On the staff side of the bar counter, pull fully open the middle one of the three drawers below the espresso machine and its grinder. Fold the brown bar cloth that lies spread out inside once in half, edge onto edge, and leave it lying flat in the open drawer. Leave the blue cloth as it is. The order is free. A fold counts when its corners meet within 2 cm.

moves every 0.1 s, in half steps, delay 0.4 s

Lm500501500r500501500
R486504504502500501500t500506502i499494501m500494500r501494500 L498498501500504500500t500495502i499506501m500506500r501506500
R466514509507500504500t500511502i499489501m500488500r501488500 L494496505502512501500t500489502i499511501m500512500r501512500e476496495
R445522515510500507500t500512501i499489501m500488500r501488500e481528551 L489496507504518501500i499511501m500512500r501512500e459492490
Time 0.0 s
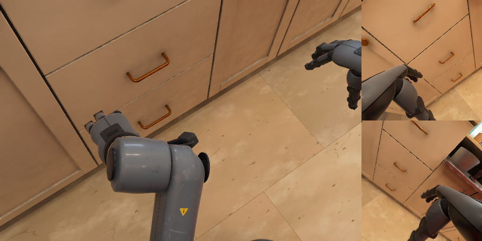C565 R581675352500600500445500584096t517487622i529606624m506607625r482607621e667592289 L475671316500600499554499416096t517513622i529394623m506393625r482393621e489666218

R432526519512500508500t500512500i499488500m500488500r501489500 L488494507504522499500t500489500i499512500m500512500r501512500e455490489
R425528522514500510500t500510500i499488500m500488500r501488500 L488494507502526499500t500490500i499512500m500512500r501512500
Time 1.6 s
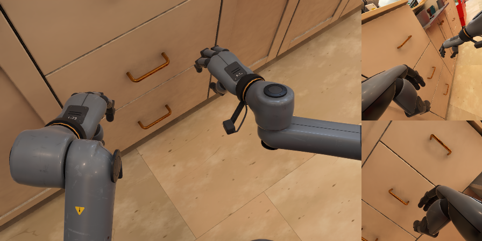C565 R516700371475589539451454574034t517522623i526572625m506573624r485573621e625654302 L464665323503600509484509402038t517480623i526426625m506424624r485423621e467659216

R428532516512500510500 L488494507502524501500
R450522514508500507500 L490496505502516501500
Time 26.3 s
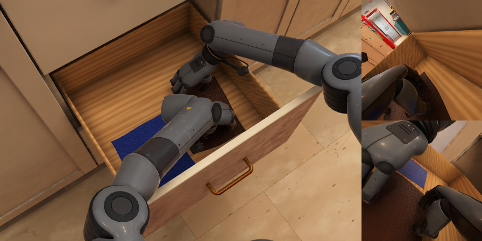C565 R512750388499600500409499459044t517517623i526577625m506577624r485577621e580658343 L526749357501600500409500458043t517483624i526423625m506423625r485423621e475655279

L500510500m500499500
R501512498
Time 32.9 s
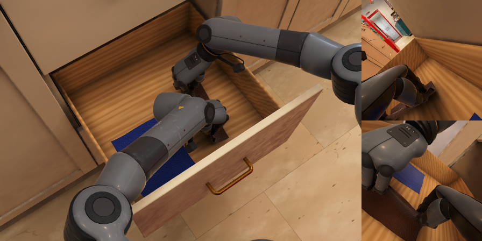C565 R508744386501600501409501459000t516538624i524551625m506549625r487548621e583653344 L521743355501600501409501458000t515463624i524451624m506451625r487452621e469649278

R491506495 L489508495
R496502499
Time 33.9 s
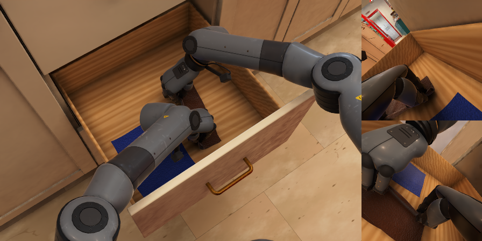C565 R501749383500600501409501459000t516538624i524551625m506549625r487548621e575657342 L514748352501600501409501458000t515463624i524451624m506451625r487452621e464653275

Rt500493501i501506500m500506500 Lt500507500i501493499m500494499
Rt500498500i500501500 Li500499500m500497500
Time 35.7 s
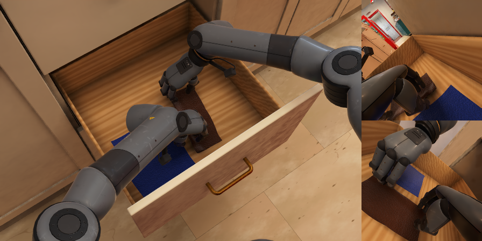C565 R503746384500600501409501459026t517526624i525568625m506568625r486568621e579655343 L507745349501600501409501458027t517475623i525432625m506432625r486432621e458649271

R500460500 L498450499
R502436501e525452514 L493422496e477438493
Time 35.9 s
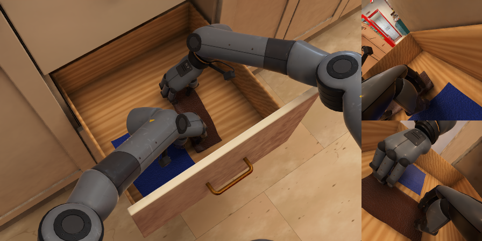C565 R503749384500600501409501459026t517526624i525568625m506568625r486568621e577657342 L507748349501600501409501458027t517475623i525432625m506432625r486432621e459651271

R502420499e529444515 L486408490e470426487
R508412502e532440512 L469406478e463430470
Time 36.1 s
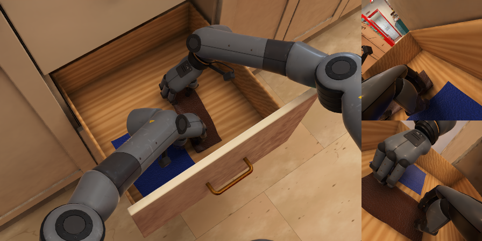C565 R503749384500600501409501459026t517526624i525568625m506568625r486568621e577657342 L507748349501600501409501458027t517475623i525432625m506432625r486432621e459652271

R512412503e533444508 L451412467e453434453
R515410506e534446506 L439416461
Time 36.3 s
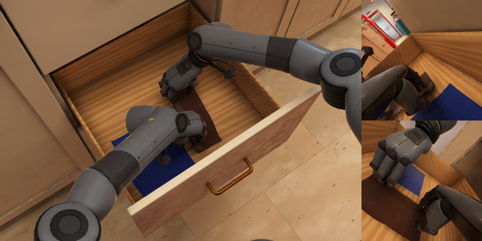C565 R503745384500600501409501459026t517526624i525568625m506568625r486568621e579654343 L507743349501600501409501458027t517475623i525432625m506432625r486432621e457648271

R519410508e530450505 L435420458
R521414508e529456502 L435424458
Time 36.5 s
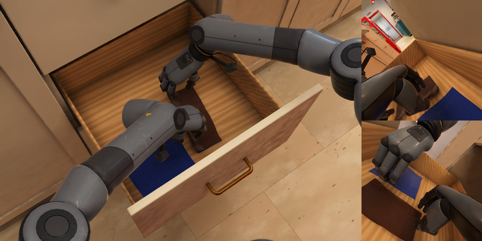C565 R503737384500600501409501460026t517526624i525568625m506568625r486568621e583648345 L505733348501600501409501458027t517475623i525432625m506432625r486432621e454640270

R519418508e525458499 L439428461
R515432506 L449438468
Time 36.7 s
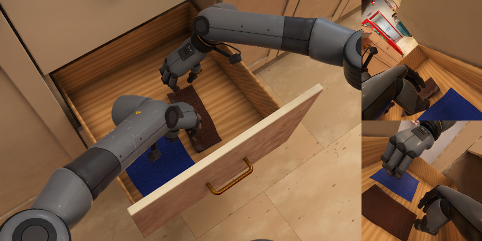C565 R505728385500600501409501460026t517526624i525568625m506568625r486568621e587642346 L501724345501600501409501458027t517475623i525432625m506432625r486432621e449633265

R513450506 L462454474
R507474504498500499500 L479476487
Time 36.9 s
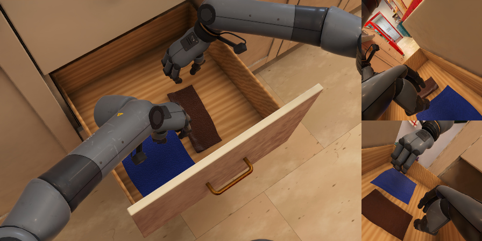C565 R507718386500600502409501459026t517526624i525568625m506568625r486568621e590636346 L494715340501600502409501458027t517475623i525432625m506432625r486432621e444627258

L492492498
R500500500 L498500499
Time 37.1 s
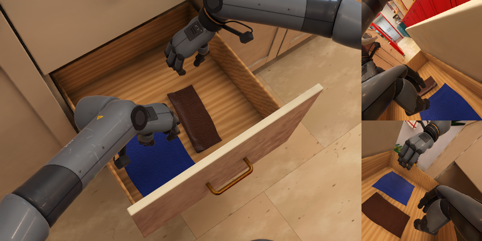C565 R509709387500600501409501460026t517526624i525568625m506568625r486568621e593631346 L487707336501600502409501458027t517475623i525432625m506432625r486432621e440623251

hold
L500500500499500502500
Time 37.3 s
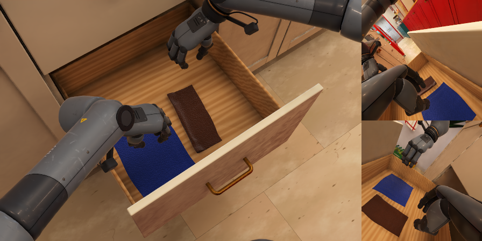C565 R510703387500600501409501460026t517526624i525568625m506568625r486568621e595629346 L483702333501600502409501458027t517475623i525432625m506432625r486432621e438620246

L500500500
hold
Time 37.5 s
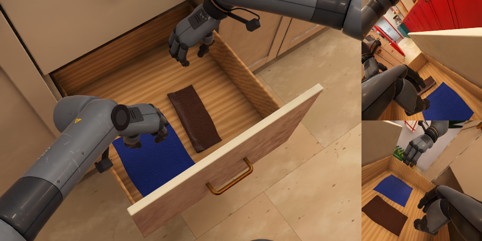C565 R510702387500600501409501460026t517526624i525568625m506568625r486568621e595628346 L482701332501600501409501458027t517475623i525432625m506432625r486432621e438620246

hold
hold
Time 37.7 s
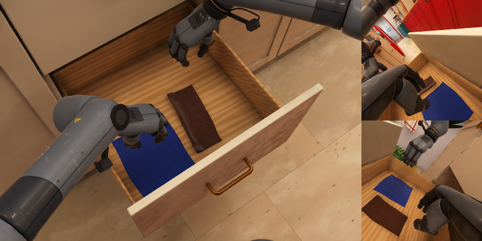C565 R510702387500600501409501460026t517526624i525568625m506568625r486568621e595628346 L482701332501600501409501458027t517475623i525432625m506432625r486432621e438620246

hold
hold
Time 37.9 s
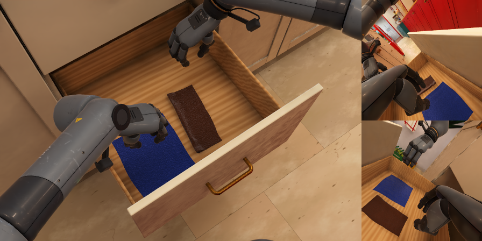C565 R510702387500600501409501460026t517526624i525568625m506568625r486568621e595628346 L482701332500600501409500458027t517475623i525432625m506432625r486432621e438620246

hold
hold
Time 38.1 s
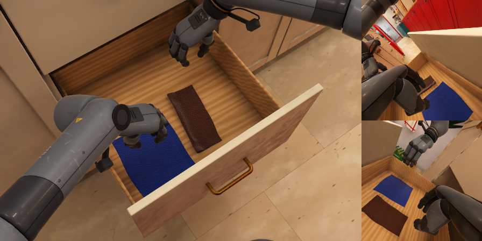C565 R510702387500600501409501460026t517526624i525568625m506568625r486568621e595628346 L482701332500600501409500458027t517475623i525432625m506432625r486432621e438620246

hold
hold
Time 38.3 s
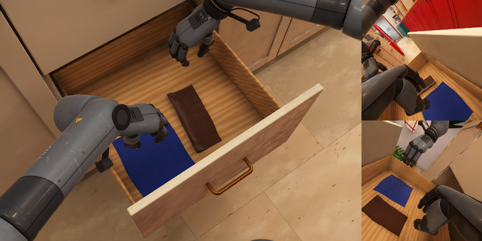C565 R510702387500600501409501460026t517526624i525568625m506568625r486568621e595629346 L482701332500600501409500458027t517475623i525432625m506432625r486432621e438620246

hold
hold
